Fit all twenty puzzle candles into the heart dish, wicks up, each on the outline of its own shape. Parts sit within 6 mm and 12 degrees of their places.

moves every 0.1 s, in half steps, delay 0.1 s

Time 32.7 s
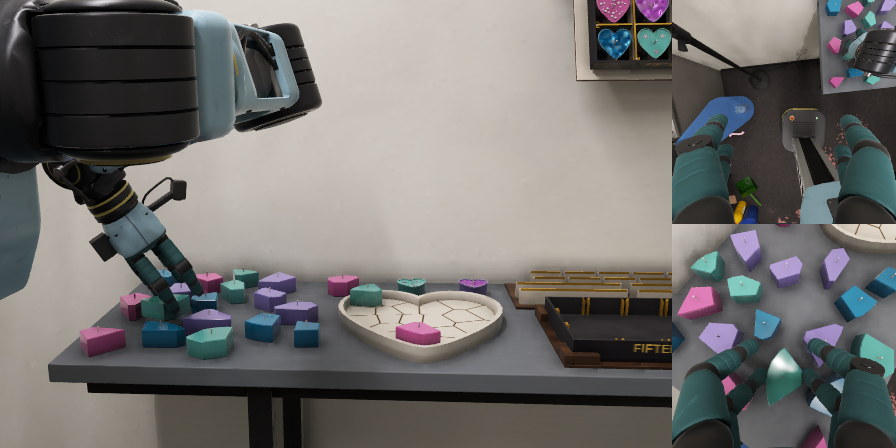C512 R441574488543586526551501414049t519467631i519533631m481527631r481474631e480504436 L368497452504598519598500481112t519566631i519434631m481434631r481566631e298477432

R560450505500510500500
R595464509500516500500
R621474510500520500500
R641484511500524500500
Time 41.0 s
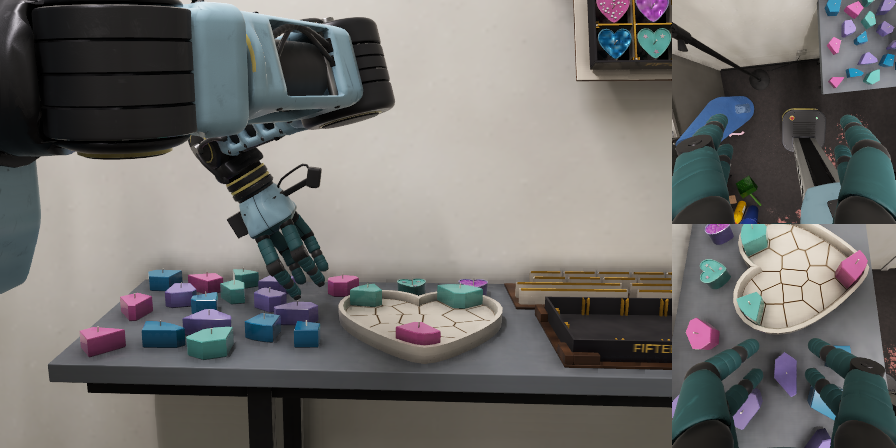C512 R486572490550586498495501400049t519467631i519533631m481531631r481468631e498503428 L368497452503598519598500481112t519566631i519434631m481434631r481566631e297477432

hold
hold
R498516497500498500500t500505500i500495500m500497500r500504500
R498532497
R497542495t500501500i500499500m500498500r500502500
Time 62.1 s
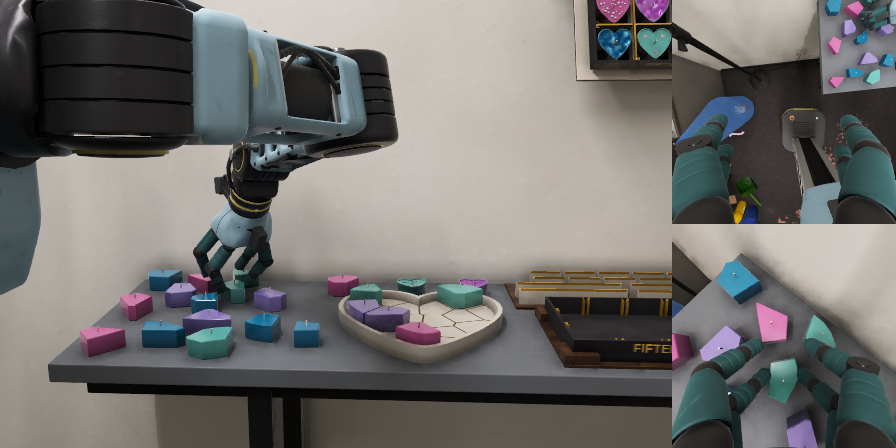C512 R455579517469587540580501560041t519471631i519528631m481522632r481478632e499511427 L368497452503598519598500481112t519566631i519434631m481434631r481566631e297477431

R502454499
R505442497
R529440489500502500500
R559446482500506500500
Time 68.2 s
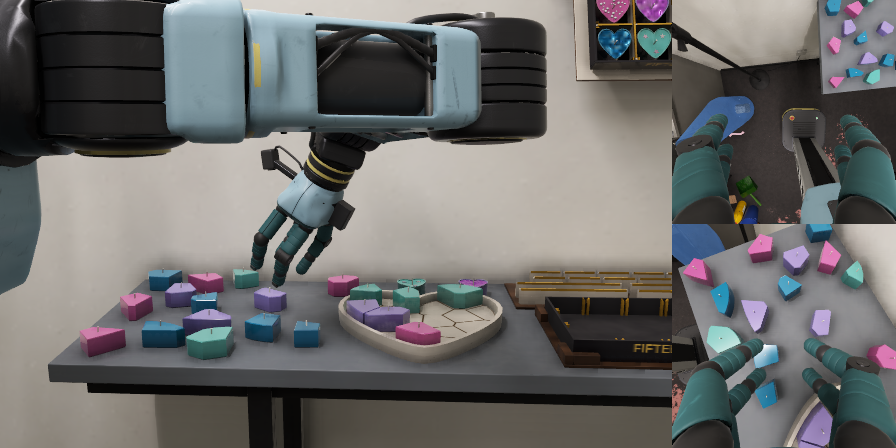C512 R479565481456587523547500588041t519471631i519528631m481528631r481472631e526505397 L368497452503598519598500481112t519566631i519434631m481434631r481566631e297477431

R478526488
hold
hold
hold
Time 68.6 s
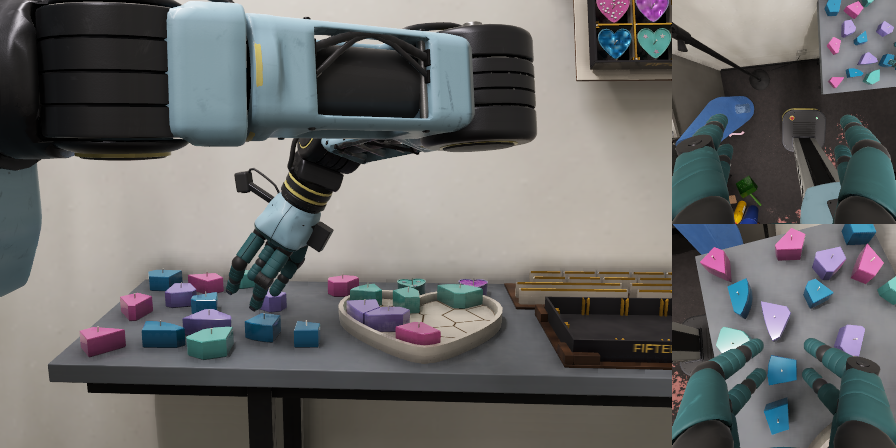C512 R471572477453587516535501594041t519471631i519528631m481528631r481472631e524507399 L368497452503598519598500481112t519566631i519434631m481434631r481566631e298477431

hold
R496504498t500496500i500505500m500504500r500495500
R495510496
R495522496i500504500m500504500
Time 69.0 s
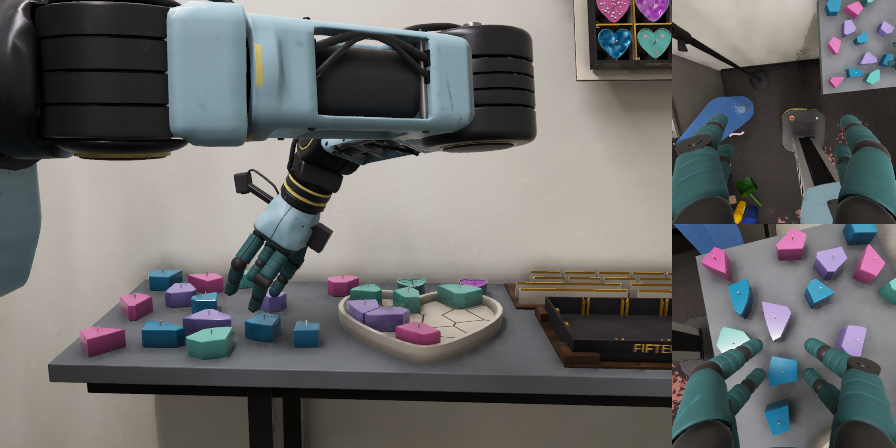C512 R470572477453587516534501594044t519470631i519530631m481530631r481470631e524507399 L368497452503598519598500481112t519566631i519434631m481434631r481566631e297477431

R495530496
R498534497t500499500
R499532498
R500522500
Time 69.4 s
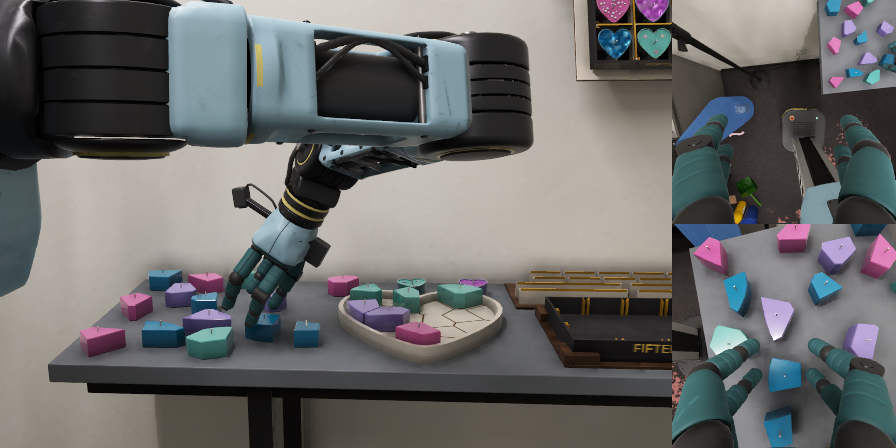C512 R470576477453587516534501594049t519468631i519533631m481532631r481467631e524508400 L368497452503598519598500481112t519566631i519434631m481434631r481566631e297477431

hold
hold
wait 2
Rm500493500r500507500
hold
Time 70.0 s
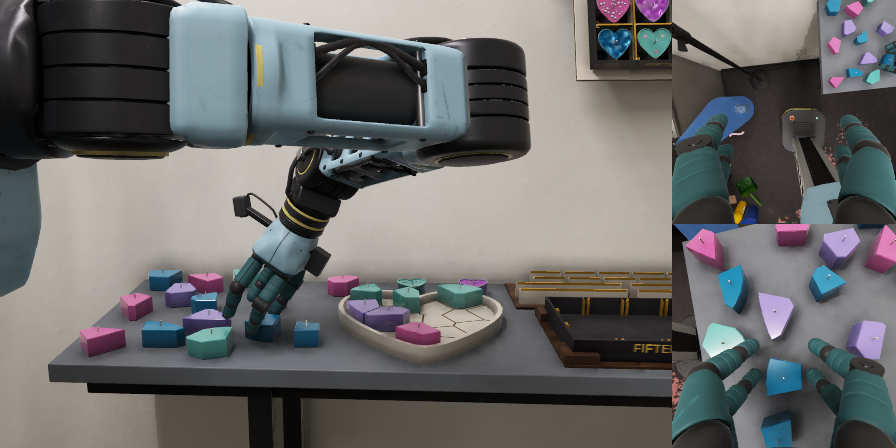C512 R470579477453587516534501594049t519467631i519533631m481533631r481467631e524509400 L368497452503598519598500481112t519566631i519434631m481434631r481566631e297477431

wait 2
Rm500497500r500503500
Rm500496499r500505499
Rm500494499r500507498
Rm500493499r500508498
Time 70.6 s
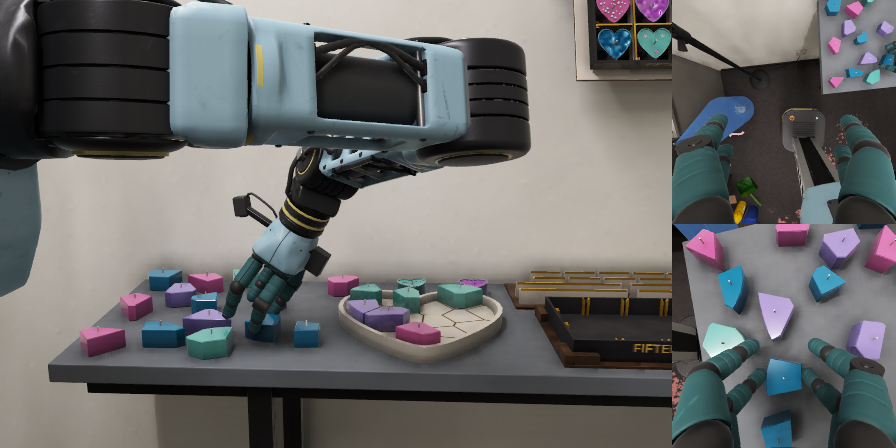C512 R470579477453587516534501594049t519467631i519533631m481527631r481473631e524509400 L368497452503598519598500481112t519566631i519434631m481434631r481566631e297477431

Rm500493498r500509498
Rm500491498
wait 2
R500486496
R500472496
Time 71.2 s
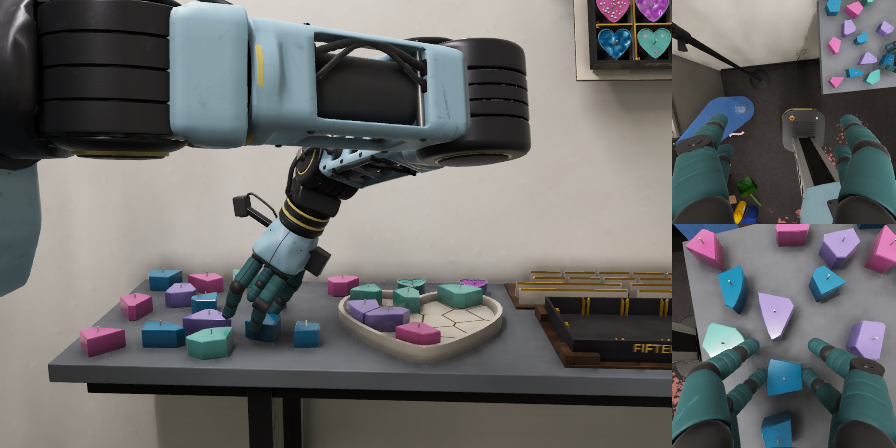C512 R470579477453587516534501594049t519467631i519533631m481526631r481474631e524509400 L368497452503598519598500481112t519566631i519434631m481434631r481566631e297477431

R501454497
R503444501500504500500
R514442508500516500500
R531446516500534500500
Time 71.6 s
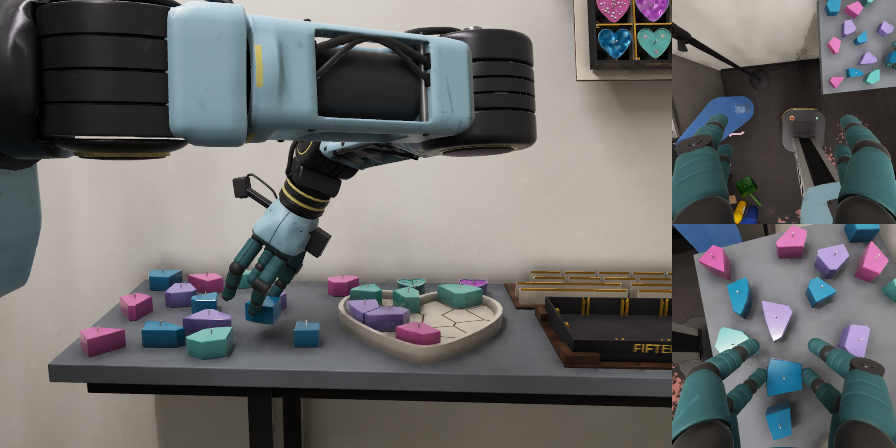C512 R470572477453587517536501593049t519467631i519533631m481526631r481474631e524507399 L368497452503598519598500481112t519566631i519434631m481434631r481566631e297477431

R549460526500556500500
R565474533500572500500
R574484539500582500500e510484478
R579490540502586499500e507484484
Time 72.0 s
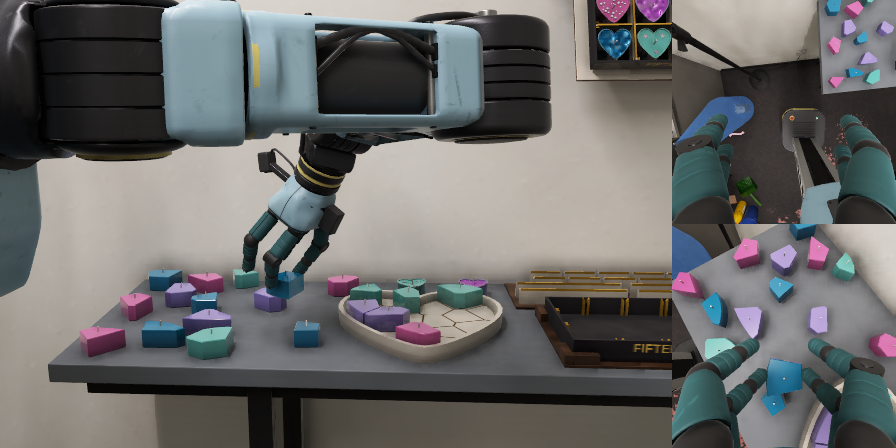C512 R479566482461587531564501577049t519467631i519533631m481526631r481474631e526505395 L368497452503598519598500480112t519566631i519434631m481434631r481566631e297477431

R581496539502588499500e504486491
R581500537502590499500
R584504537502590499500
R581506537502586499500
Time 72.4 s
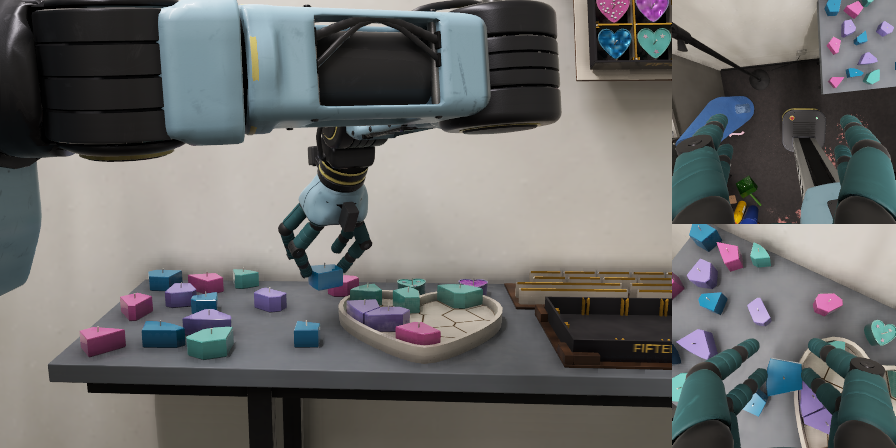C512 R492565489481587546594501535049t519467631i519533631m481526631r481474631e527503393 L368497452503598519598500481112t519566631i519434631m481434631r481566631e297477431

R567512529502570499500
R547516518502550499500
R524514509502528499500
hold
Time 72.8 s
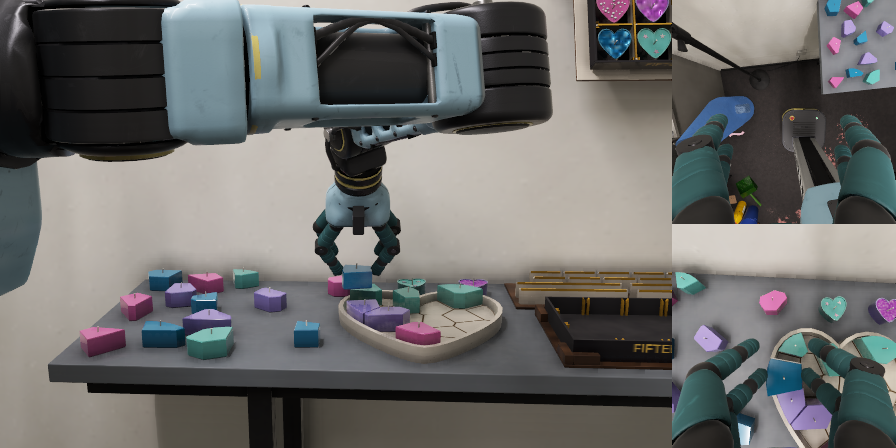C512 R503567494500587550600502498049t519467631i519533631m481526631r481474631e526503396 L368497452503598519598500481112t519566631i519434631m481434631r481566631e297477431

hold
hold
hold
R498504501
R499510503
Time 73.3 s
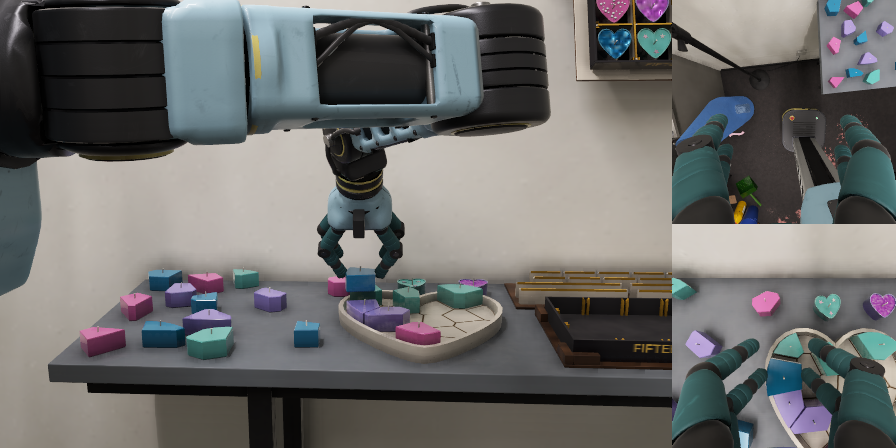C512 R504568495502586550600501494049t519467631i519533631m481526631r481474631e526503396 L368497452503598519598500481112t519566631i519434631m481434631r481566631e297477431

R499512503
R500512500
R501510497
R501510497
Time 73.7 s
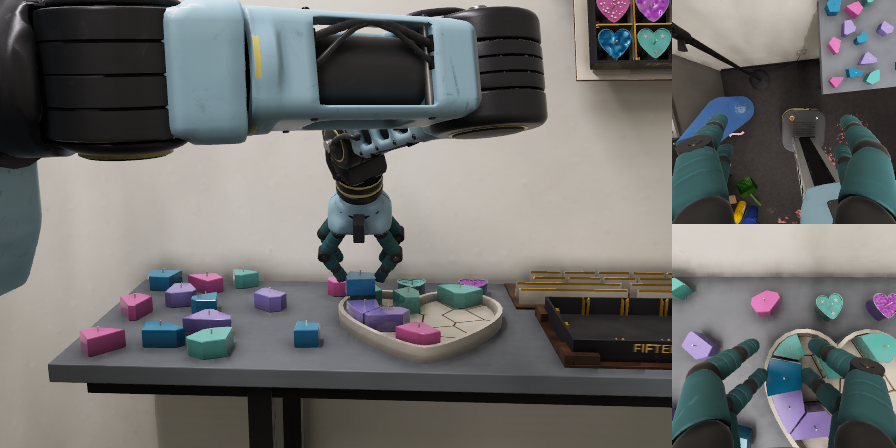C512 R504570495502586550600501494049t519467631i519533631m481526631r481474631e525504397 L368497452503598519598500481112t519566631i519434631m481434631r481566631e297477431

R499512498
R499514498
R499518498
R499520498
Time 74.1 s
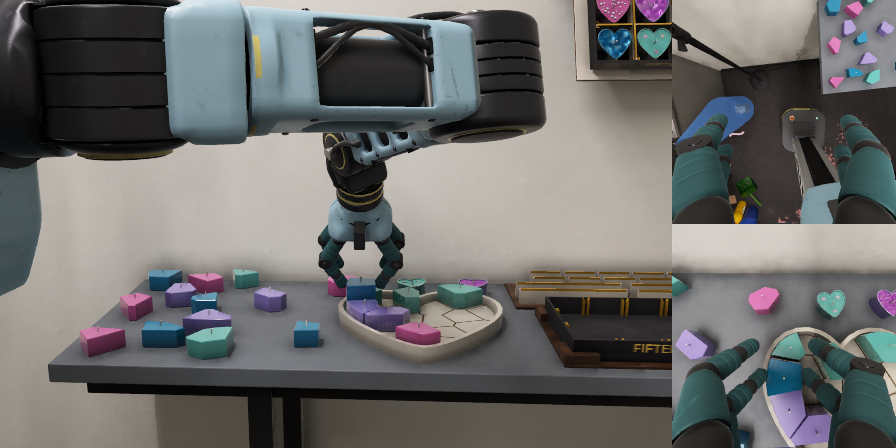C512 R504572495502586550600501494049t519467631i519533631m481526631r481474631e525504398 L368497452503598519598500481112t519566631i519434631m481434631r481566631e297477431

R496522498500502500500
R494520499
hold
R497506499500502500500
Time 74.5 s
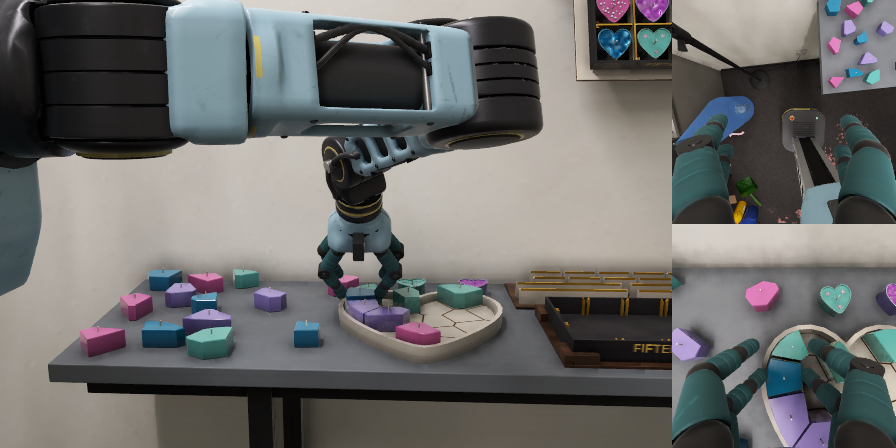C512 R504576495502586550600501494049t519467631i519533631m481526631r481474631e525506398 L368497452503598519598500481112t519566631i519434631m481434631r481566631e297477431

hold
hold
hold
Rm500506500r500495500
Rm500509500r500491500
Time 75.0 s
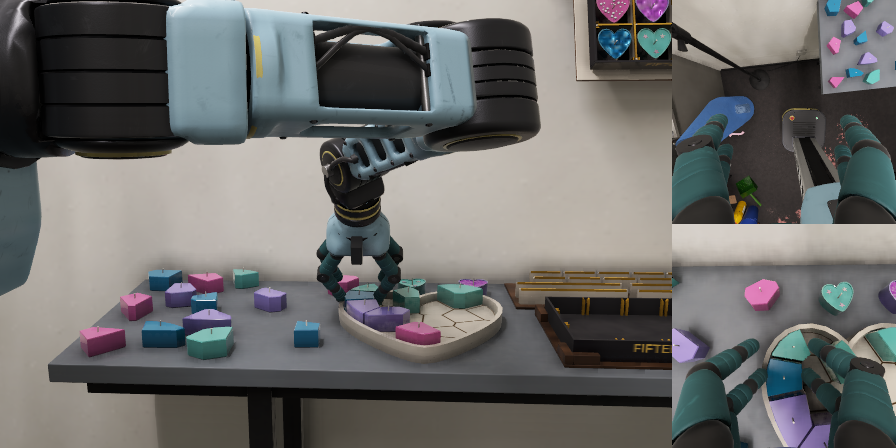C512 R504577496503587550600501493049t519467631i519533631m481526631r481474631e525506399 L368497452503598519598500480112t519566631i519434631m481434631r481566631e297477431

Rm500512499r500488499
Rm500505500r500494500
Rm500499500r500501500
Rm500496500
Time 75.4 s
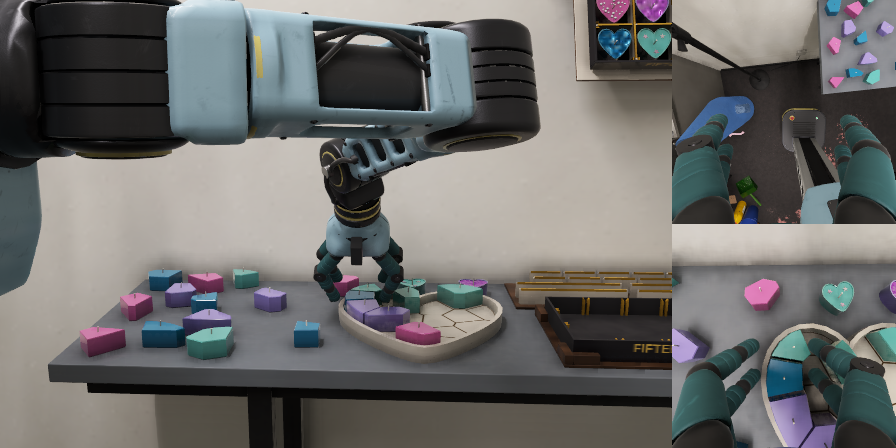C512 R504577496502587550600501493049t519467631i519533631m481536631r481465631e525506399 L368497452503598519598500481112t519566631i519434631m481434631r481566631e297477431

Rm500496500
Rr500502500
R499498498
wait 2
R499488498
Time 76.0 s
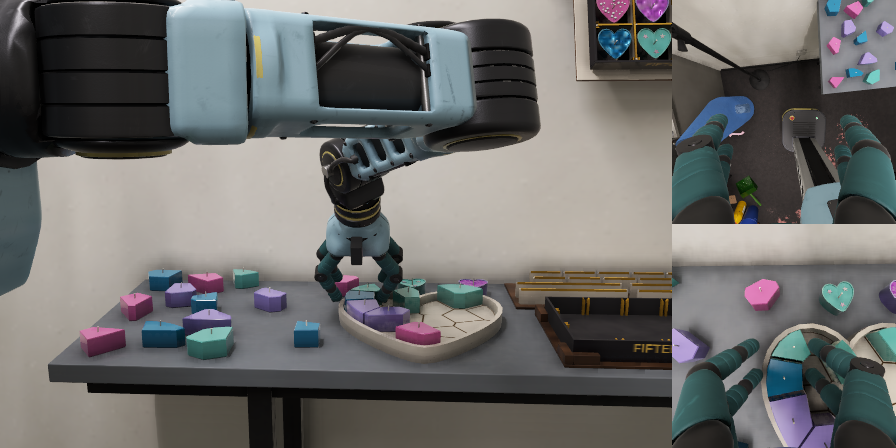C512 R504577496502587550600501493049t519467631i519533631m481532631r481468631e525506399 L368497452503598519598500481112t519566631i519434631m481434631r481566631e297477431

R499476498
R501462497
R494454499
R471450502500498500500e498480508
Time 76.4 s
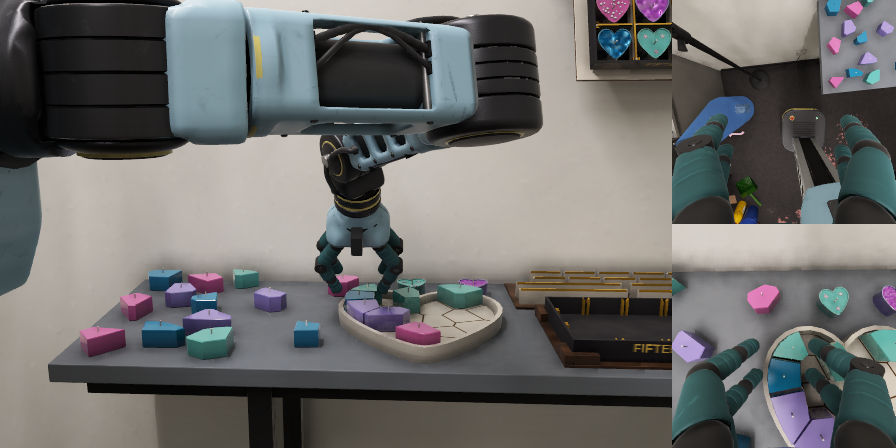C512 R504574496503586550600501493049t519467631i519533631m481532631r481468631e525505398 L368497452503598519598500481112t519566631i519434631m481434631r481566631e297477431

R438450506500496500500e490480522
R397460512500494500500e479480541
R364472516499492498500
R341484516499490498500
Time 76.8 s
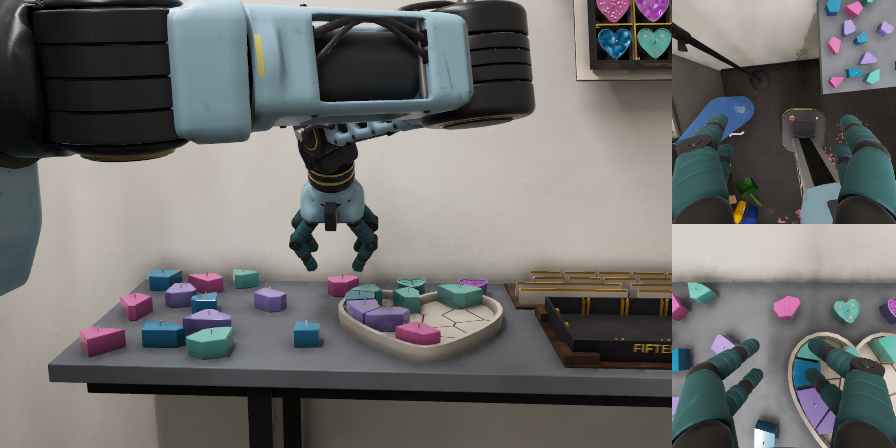C512 R492566497501586550600501495049t519467631i519533631m481532631r481468631e524502401 L368497452503598519598501481112t519566631i519434631m481434631r481566631e297477431

R330492518500490500500
R327500518501490502500
R336510520501490502500
R369532516e428512570
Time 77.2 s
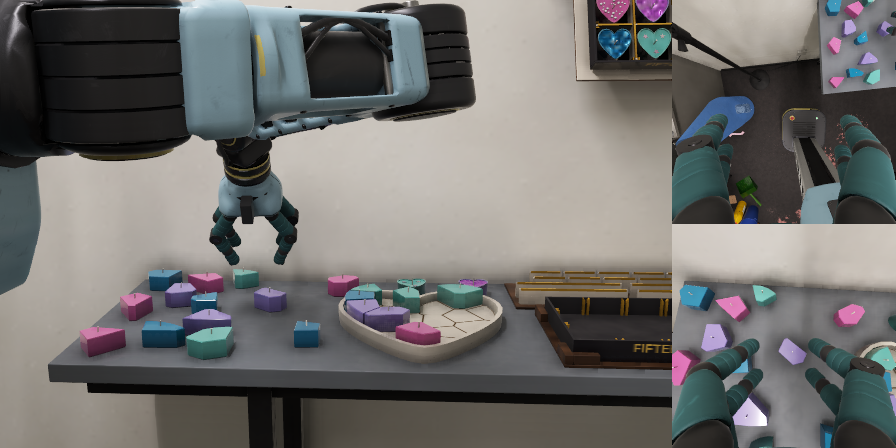C512 R464565500499587550600501501049t519467631i519533631m481532631r481468631e515501414 L368497452503598519598500481112t519566631i519434631m481434631r481566631e297477431

R406548511501494502500
R449542506
hold
hold
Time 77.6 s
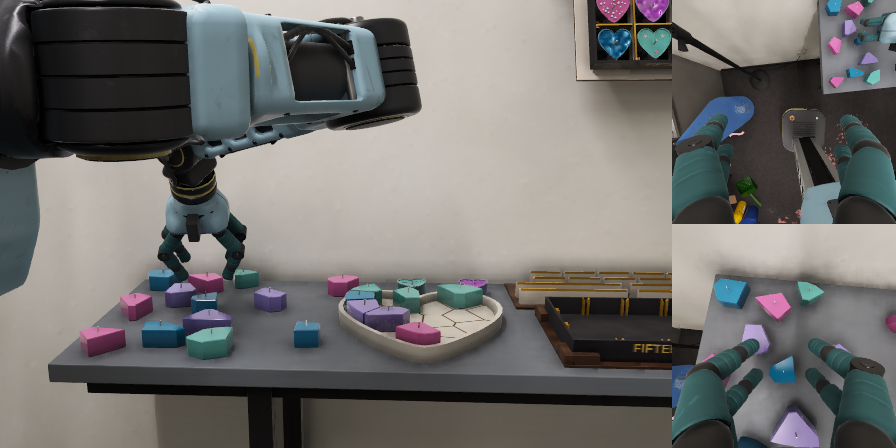C512 R449571502497587550600501504049t519467631i519533631m481532631r481468631e504504424 L367497452503598519598500481112t519566631i519434631m481434631r481566631e298477431

hold
hold
hold
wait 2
R503500498
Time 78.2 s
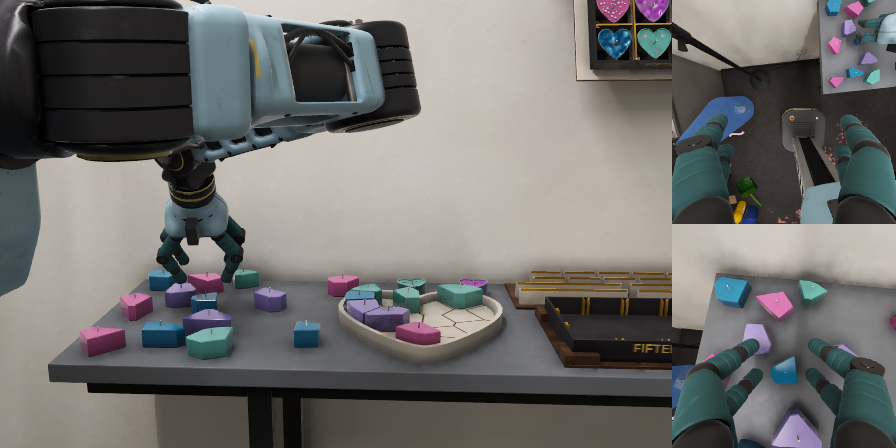C512 R448572503497587550600501504049t519467631i519533631m481532631r481468631e504504424 L368497452504598519598500481112t519566631i519434631m481434631r481566631e297477431

hold
hold
hold
hold
R501516497t500503500i500496500m500496500r500504500
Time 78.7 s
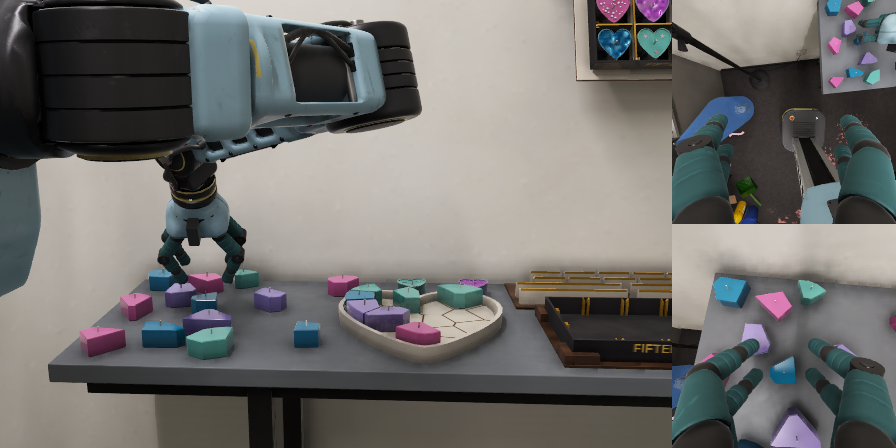C512 R449572503497587550600501504049t519467631i519533631m481532631r481468631e504504424 L368497452503598519598500481112t519566631i519434631m481434631r481566631e297477431

R498532497t500507498i500490498m500490498r500510498
R498540497t500503499i500496499m500495499r500504499
R498536497t500499500i500501500m500502500r500498500
R501524497i500504501r500495501
